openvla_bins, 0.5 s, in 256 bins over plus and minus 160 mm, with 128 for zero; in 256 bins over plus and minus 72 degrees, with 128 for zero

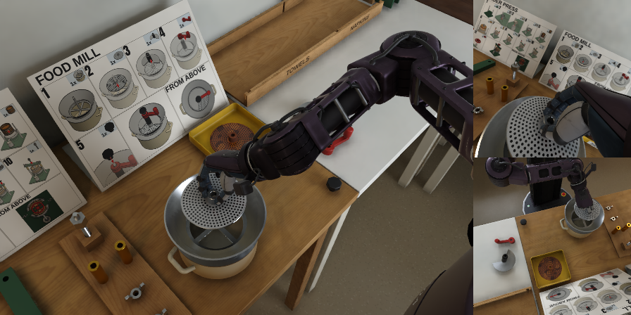R -43 67 708, -24 75 62, -70 -58 42, 13, tips 13 26 104, 21 51 105, 5 53 105, -9 36 47, -18 35 43. Base. Camera 804, 0 -61 -79

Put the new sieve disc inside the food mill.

129 131 133 128 128 128 1 128 128 128 128 128 128 128 127 127 128 128 128 128 128 128 128 128 128
